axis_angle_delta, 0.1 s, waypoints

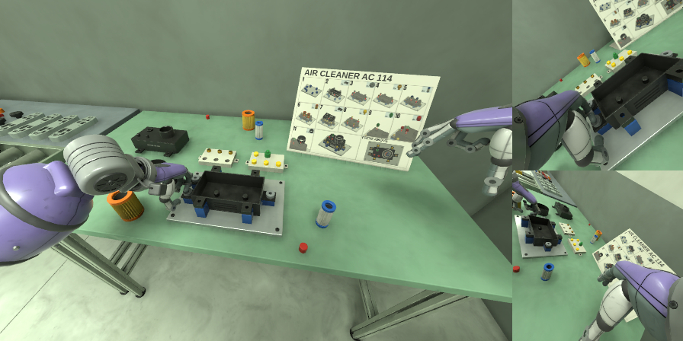R 438 -350 1051, -1 0 -100, 90 43 -1, 96, tips 15 -12 123, 23 106 124, 6 106 125, -10 41 66. L 495 194 897, 0 0 -100, -97 23 0, 15, tips 17 -26 106, 17 -69 107, 7 -44 73, -10 -40 65. Base. Head 0 41. Camera 186 0 1266, 75 0 -66, 0 -100 0

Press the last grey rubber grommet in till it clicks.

right position: 0.0 0.1 0.1; rotation: -0.09 -0.26 -0.96 0.6; thumb: 0.0 0.0 0.0; index: 0.0 -0.1 0.1; middle: 0.0 0.0 0.0; ring: 0.0 0.0 -0.1
left position: 0.8 -0.3 2.9; rotation: 0.47 0.88 -0.09 0.5; gripper: 0.9; thumb: 0.0 -0.3 -0.1; index: 0.0 0.2 -0.1; middle: 0.0 0.0 -0.1; ring: 0.0 0.0 -0.1
base: 0.0 0.0 0.0
head: 0.2 -0.8
